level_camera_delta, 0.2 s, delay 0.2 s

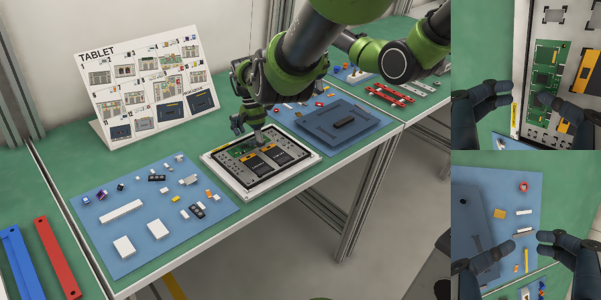R 278 629 1109, -18 92 35, -61 -39 69, 29, tips 0 -24 129, 12 23 130, -12 23 130. L 72 698 897, -16 97 21, 58 26 -77, 34, tips 0 25 129, 12 -26 131, -12 -26 131. Base. Camera 722, 1 64 77, 100 -2 0

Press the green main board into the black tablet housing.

R500500500500500500501t500500500i500500500m500500500 L500494499500500500503t500503502i500500500m500500500 B500500500
